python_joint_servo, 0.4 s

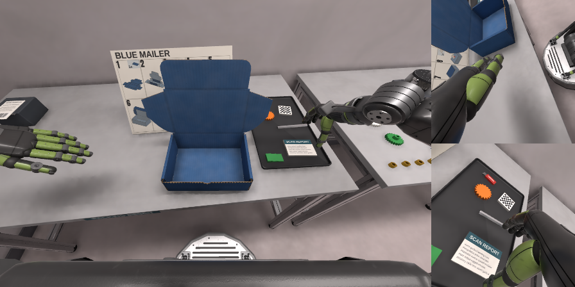R joints 82 79 -79 123 64 -67 48, 451 -322 925, -1 0 -100, 100 1 -1, 90, tips 15 -6 124, 21 99 125, 4 99 125, -13 100 122, -28 99 105. L joints 129 105 -105 116 116 -98 -50, 275 416 983, -5 13 -99, -33 93 14, 29, tips 55 -104 74, 27 -143 97, 4 -153 102, -17 -145 98, -40 -122 85. Torso joints 353. Base. Head 0 52. Camera 101 0 1314, 61 0 -79, 0 -100 0
right.servo_j([1.429, 1.383, -1.373, 2.150, 1.120, -1.172, 0.833])
right.gripper.move(0.090)
right.move_thumb(0.015, -0.006, 0.124)
right.move_index(0.021, 0.099, 0.125)
right.move_middle(0.004, 0.099, 0.125)
right.move_ring(-0.013, 0.100, 0.122)
right.move_little(-0.028, 0.099, 0.105)
left.servo_j([2.255, 1.825, -1.830, 2.017, 2.027, -1.705, -0.880])
left.gripper.move(0.029)
left.move_thumb(0.055, -0.104, 0.074)
left.move_index(0.027, -0.143, 0.097)
left.move_middle(0.004, -0.153, 0.102)
left.move_ring(-0.017, -0.145, 0.098)
left.move_little(-0.040, -0.122, 0.085)
torso.move(0.353)
base.move(0.000, 0.000, 0.000)
head.move(-0.001, 0.908)

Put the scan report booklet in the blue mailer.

right.servo_j([1.430, 1.388, -1.372, 2.157, 1.121, -1.172, 0.834])
right.move_ring(-0.012, 0.100, 0.122)
left.servo_j([2.257, 1.831, -1.826, 2.022, 2.027, -1.709, -0.879])
left.move_middle(0.003, -0.152, 0.103)
base.move(0.019, 0.001, -0.011)
